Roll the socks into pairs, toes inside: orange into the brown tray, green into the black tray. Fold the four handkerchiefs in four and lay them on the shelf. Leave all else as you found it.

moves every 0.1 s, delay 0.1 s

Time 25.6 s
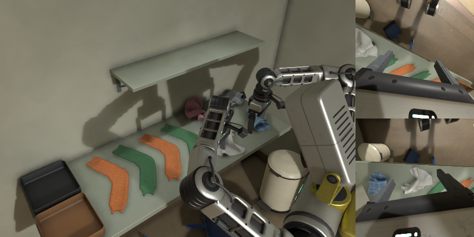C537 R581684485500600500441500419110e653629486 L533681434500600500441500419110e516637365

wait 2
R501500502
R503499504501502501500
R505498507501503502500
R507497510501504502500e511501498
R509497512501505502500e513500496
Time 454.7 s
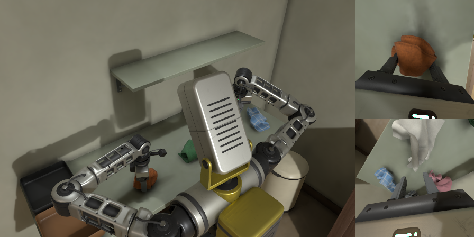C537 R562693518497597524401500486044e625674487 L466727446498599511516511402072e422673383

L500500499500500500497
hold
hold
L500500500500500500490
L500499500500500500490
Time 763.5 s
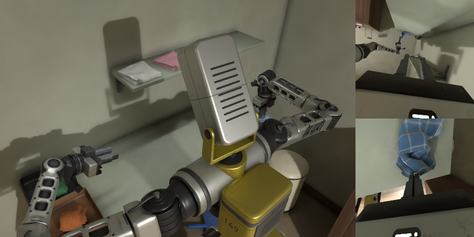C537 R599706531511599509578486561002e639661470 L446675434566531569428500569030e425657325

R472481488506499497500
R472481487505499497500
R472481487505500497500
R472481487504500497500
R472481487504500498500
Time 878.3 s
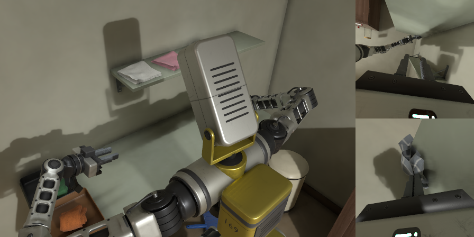C537 R579719586483547587509588454002e623655489 L446675434565531569427500569030e425660325

hold
hold
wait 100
R501492496499499500500
R501484490497498500500
R500475482496496500500
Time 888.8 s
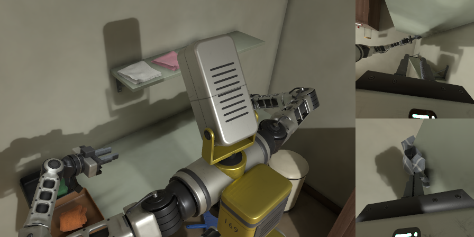C537 R579716584482549585510587452002e626655486 L446675434565531569427500569030e425660325

R498469477495495499500e524502474 Le499500500
R497468473494493498500e522500475
R496471470494492498500
R495472469494491498500
R494473468494491497500
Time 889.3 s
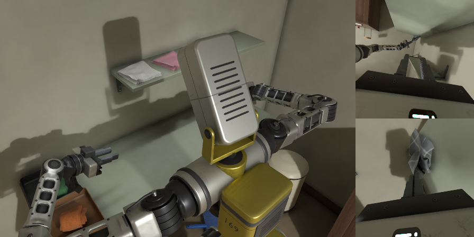C537 R577698567472559576520581445002e638656472 L446676434565531569427500569030e425660325

R492475467495491497500
R490476466495490498500
R488477466494490499500
R486478466493491499500
R484479465493492500500e503503493
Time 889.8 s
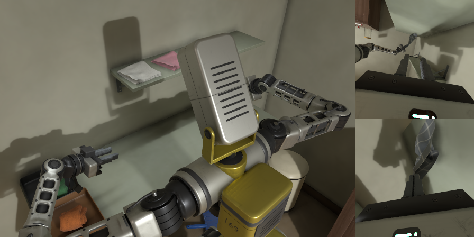C537 R572686550462566565531575441002e643656463 L446676434565531569427500569030e425660325

R482480465493492500500e502504496
R481481465492492500500e500502501
R480481466492492500500
R478482467493491499500
R476481469494492499500
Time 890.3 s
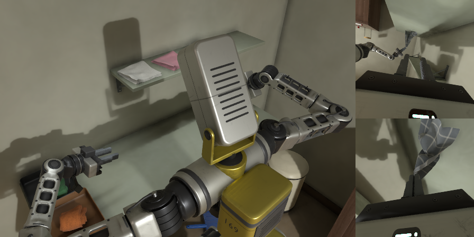C537 R561673528453575547542566438002e643657463 L446675434565531569427499569030e425660325

R473481472495492498500
R471481474495491497500
R471481475496491496500
R471481475497492496500
R471481475497492495500
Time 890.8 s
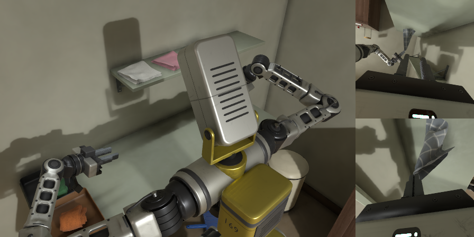C537 R545663513452581534556558441002e634653477 L446675434565531569427500569030e425660325

R471481476498491495500
R470481476498491495500
R470481476498492495500e465480528
R470481476498492494500e465475524
R470481476499491494500
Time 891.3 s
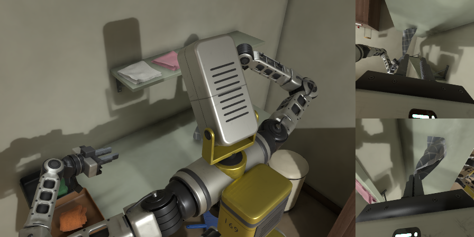C537 R530653501456586524570550449002e616643493 L446675434565531569427500569030e425660325

R470482477499491495500
R470482478498491495500
R469481479499490495500
R468480480499490495500
R468481480499490495500e459475502
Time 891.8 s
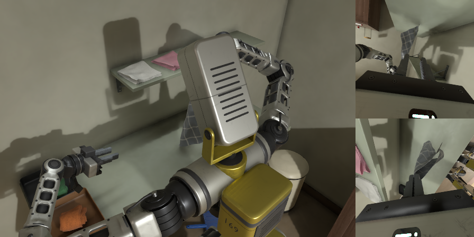C537 R512641487463592514584540463002e593630500 L446676434565531569427500569030e425660325

R468481481500490495500
R468481481500490495500
R469482482500490495500
R475486486501492496500
R482490491501494497500e481485491
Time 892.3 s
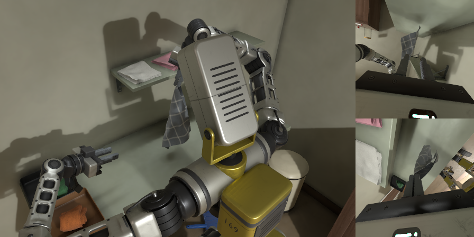C537 R496632478470595509593531479002e571618497 L446676434565531569427500569030e425660325

R491494496e493489494
hold
R500500500
hold
hold
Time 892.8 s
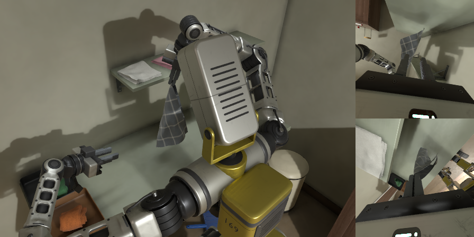C537 R494631477470595509593531481002e569615495 L446676434565531569427500569030e425660325

hold
hold
hold
hold
hold
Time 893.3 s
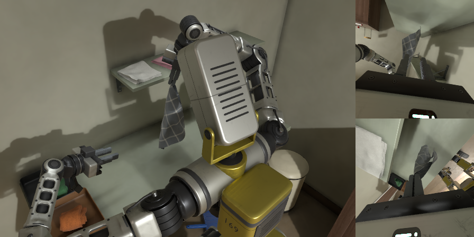C537 R494631477470595508593531481002e569615495 L446676434565531569427500569030e425660325

hold
hold
hold
hold
hold
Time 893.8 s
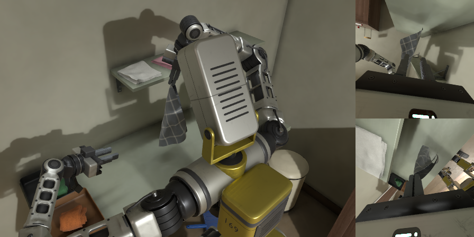C537 R495631477470595508593531481002e569615495 L446676434565531569427500569030e425660325

hold
hold
hold
hold
hold
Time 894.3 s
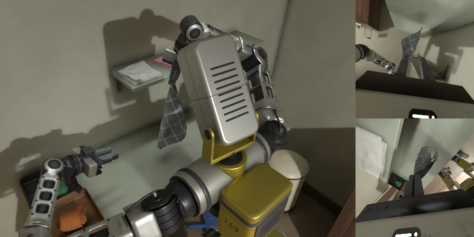C537 R495631477470595508593531481002e569615495 L446676434565531569427500569030e425660325

hold
hold
hold
hold
hold
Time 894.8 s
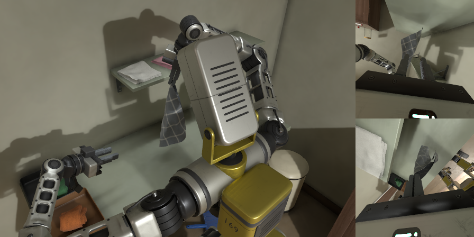C537 R495631477470595509593531481002e569615495 L446676434565531569427500569030e425660325

hold
hold
hold
hold
hold
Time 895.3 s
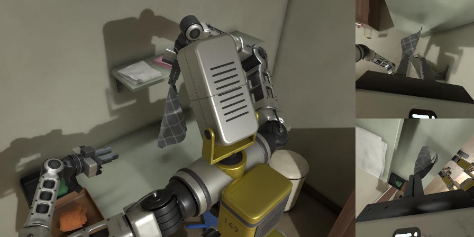C537 R495631477470595509593531481002e569615495 L446676434565531569427500569030e425660325

hold
hold
hold
hold
hold
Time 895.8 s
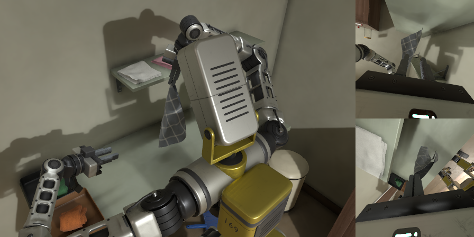C537 R494631477470595508593531481002e569615495 L446676434565531569427500569030e425660325

hold
hold
hold
hold
hold
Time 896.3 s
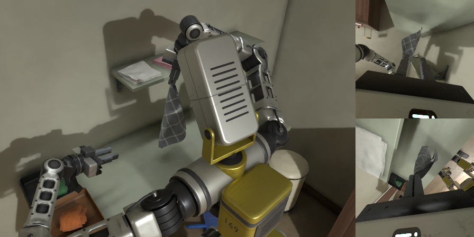C537 R495631477470595509593531481002e569615495 L446676434565531569427500569030e425660325

hold
hold
hold
hold
hold
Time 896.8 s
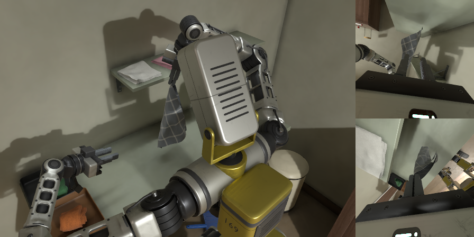C537 R495631477470595508593531481002e569615495 L446676434565531569427500569030e425660325

hold
hold
hold
hold
hold
hold
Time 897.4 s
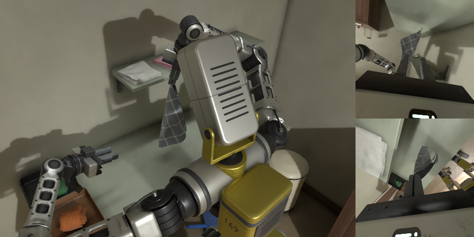C537 R495631477470595508593531481002e569615495 L446676434565531569427500569030e425660325

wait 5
R500500500499504500500
R500500500497508501500
R500500500496513501500
R500500500495516501500
R500500499495518502500
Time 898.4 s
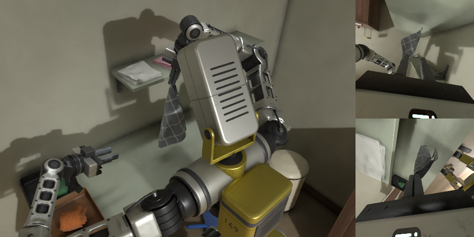C537 R495631477470595509589531465002e569615495 L446676434565531569427500569030e425660325

R500500499495518502500
R501500500495518502500
R500500500494518502500e504496497
R500500500494517502500
R500500499495517501500
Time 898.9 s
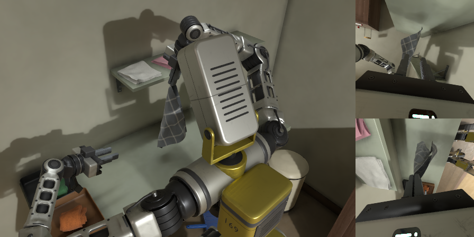C537 R495631477470595509570528434002e571614494 L446676434565531569427500569030e425660325

R500500499495518501500
R500500500494518502500
R501500500494518502500
R501500500495518502500
R500500499495517502500e504495498
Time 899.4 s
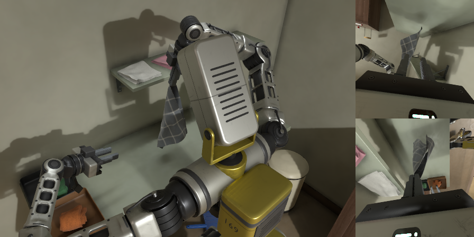C537 R495631477470595509542521412002e571612493 L446675434565531569427500569030e425660325

R500500500495517502500
R500500500495518502500
R500500500494518502500
R500500499494518502500
R501500500495518502500
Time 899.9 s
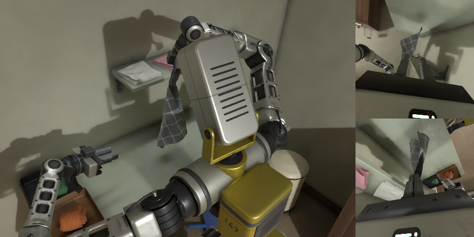C537 R495631476470595509509512401002e573611493 L446676434565531569427500569030e425660325

R501500500495517502500
R500500500494517503500e505496497
R500500500494518503500
R500499499495518502500
R500500499495517502500
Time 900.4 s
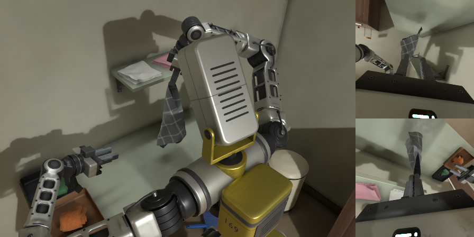C537 R495631476469594510474501403002e575609491 L446676434565531569427500569030e425660325

R500500500494517503500
R501500500494518503500
R500500500494518502500
R500500500494517502500
R500500500494517503500
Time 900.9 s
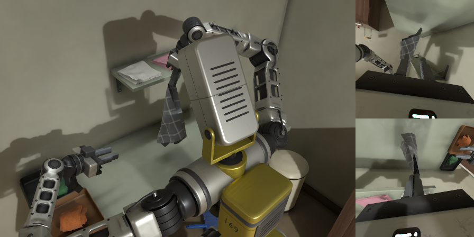C537 R495631476468594510443489418002e576608491 L446675434565531569427500569030e425660325

R501500499495518503500e505495496 L502501502
R500500499495518502500 L505502505
R500500499494517503500 L507503507
R500500500494517503500 L508504509
R501500500494517503500 L509504510
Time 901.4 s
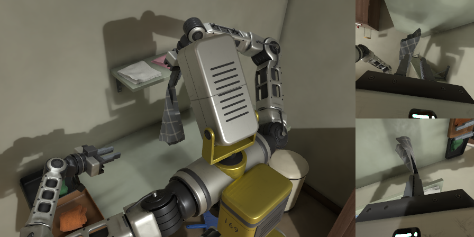C537 R495631476466594511419477447002e578606489 L448677437565531569427500569030e424661327

R500500500494517503500 L509504510500499500497
R500500500494517503500 L509504510
R501499500494518503500e504495495 L509504510
R501500500493518502500 L509504510
R500500499493517503500 L509504509499499500500
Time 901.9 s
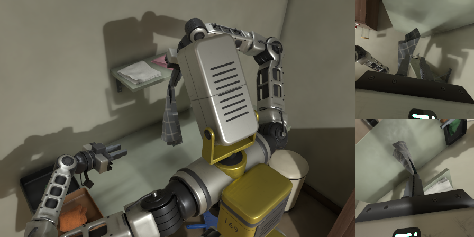C537 R496631476465593511407468480002e580605488 L454679442565531570427500568027e423664332

R500500500494517503500 L509504510
R501500500494517503500 L509504510500500500497
R500500499494517503500 L509504510500500500497e497500509
R500500500494517503500 L509505510500499500500
R500500500493517503500 L509504509
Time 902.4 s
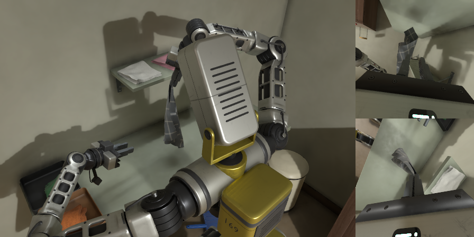C537 R496631476464592511408462512002e582604487 L458681448564531570426500567024e421665337

R500500500493517503500 L509504509
R500500499495514502500e503495495 L507503508
R500500499497509501500 L505502505
R500499499498504501500 L502501502
L501500501
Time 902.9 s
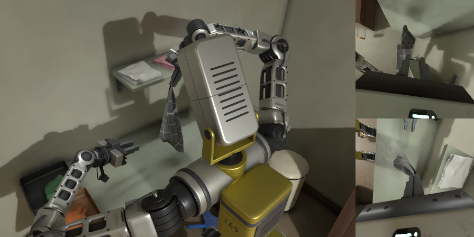C537 R496631475463592511416462538002e583602485 L462683452564531570426500567024e421666341

hold
L500500500
hold
hold
hold
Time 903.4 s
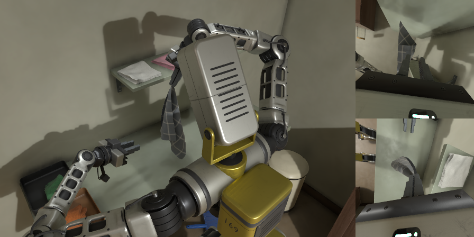C537 R496631475463592511416461538002e583603486 L462683452564531571426500567024e421667341

hold
hold
hold
R500500500500501500500
hold
